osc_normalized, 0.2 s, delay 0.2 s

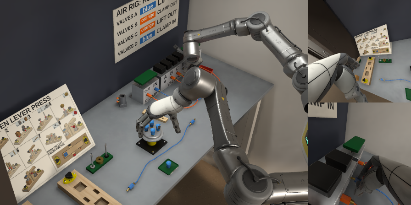R 460 -785 51, 25 -16 -96, -68 -73 -5, 0, tips 18 41 123, 19 63 124, 7 49 67, -11 47 59. L 674 -30 355, 0 0 -100, -100 0 0, 104, tips 9 10 133, 25 -112 135, 6 -113 135, -11 -113 131. Base. Camera 775 931 1276, -6 -76 -64, -100 6 3

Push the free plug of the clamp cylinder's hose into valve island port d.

[-0.002, 0.012, 0.005, 0.000, 0.000, 0.000, 0.99, 0.000, 0.007, 0.000, 0.002, -0.006, -0.006, 0.000, 0.000, 0.000, 0.000, 0.000, 0.000, 0.000, 0.000, 0.000, 0.000, 0.000, 0.000, -1.00, 0.000, 0.000, 0.000, 0.000, 0.000, 0.000, 0.000, 0.000, 0.000, 0.000, 0.000, 0.000, 0.000, 0.000, 0.000]
